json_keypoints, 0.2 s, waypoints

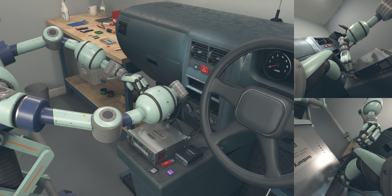R 653 -332 48, 27 4 -96, -13 99 0, 3, tips 15 33 125, 16 57 126, 7 45 63, -10 43 56. L 619 -216 121, 18 -58 -79, -24 76 -61, 0, tips 14 -43 123, 21 -51 126, 4 -49 124, -12 -51 122. Camera 0 -1102 713, 51 71 -49, 80 -60 -2
{"right": {"points": [620.5, -336.6, 163.2, 654.9, -343.8, 47.9, 651.8, -320.9, 47.9], "thumb": [15.2, 33.1, 125.1], "index": [16.4, 57.5, 126.0], "middle": [6.7, 45.0, 63.5], "ring": [-10.2, 43.1, 56.3]}, "left": {"points": [597.6, -146.3, 215.9, 616.9, -208.8, 114.8, 621.6, -223.9, 127.0], "thumb": [14.2, -43.2, 123.2], "index": [21.1, -51.1, 125.8], "middle": [3.9, -49.3, 124.5], "ring": [-12.3, -51.0, 121.7]}}

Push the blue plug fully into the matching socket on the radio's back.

{"right": {"points": [619.3, -337.7, 163.2, 653.1, -342.4, 47.7, 650.5, -322.5, 47.9], "thumb": [15.2, 43.1, 122.0], "index": [17.8, 48.3, 122.9], "middle": [6.7, 45.0, 63.6], "ring": [-10.2, 43.1, 56.4]}, "left": {"points": [597.7, -146.3, 215.9, 616.9, -208.8, 114.8, 621.6, -223.9, 127.0], "thumb": [15.4, -48.4, 121.3], "index": [20.4, -45.0, 123.6], "middle": [4.1, -48.1, 123.8], "ring": [-12.3, -50.5, 121.7]}}
